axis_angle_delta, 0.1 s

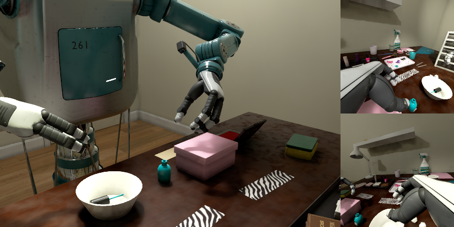R 456 -243 154, 14 78 -61, 98 -4 17, 32, tips 15 23 124, 21 70 125, 4 71 125. L 483 18 130, -15 -69 -71, -98 21 0, 47, tips 15 -16 124, 21 -78 126, 4 -78 125. Camera 932 -492 367, -67 68 -31, 71 70 1

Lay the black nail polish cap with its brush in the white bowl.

done
